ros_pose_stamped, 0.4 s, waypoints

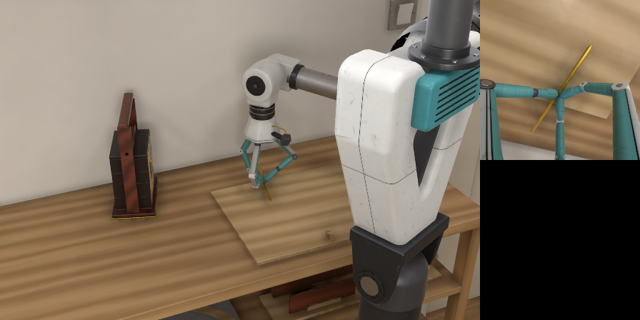R 541 -281 7, 0 0 -100, 58 82 0, 3, tips 0 -11 167, 5 4 168, -5 3 168. Base. Camera -393 725 878, 61 -61 -50, -71 -70 -1
pose: {position: {x: 0.5413, y: -0.2811, z: 0.0067}, orientation: {x: 0.303, y: 0.953, z: 0.000, w: 0.002}}
gripper: {position: 0.0031}
thumb: {thumb_x: 0.0000, thumb_y: -0.0111, thumb_z: 0.1669}
index: {index_x: 0.0054, index_y: 0.0036, index_z: 0.1676}
middle: {middle_x: -0.0053, middle_y: 0.0032, middle_z: 0.1678}
base: {forward: 0.0000, left: 0.0000, turn_left: 0.000}

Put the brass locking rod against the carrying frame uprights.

pose: {position: {x: 0.5419, y: -0.2259, z: 0.0649}, orientation: {x: 0.303, y: 0.953, z: -0.002, w: -0.002}}
gripper: {position: 0.0000}
thumb: {thumb_x: 0.0000, thumb_y: -0.0076, thumb_z: 0.1654}
index: {index_x: 0.0006, index_y: 0.0005, index_z: 0.1646}
middle: {middle_x: -0.0003, middle_y: 0.0003, middle_z: 0.1647}
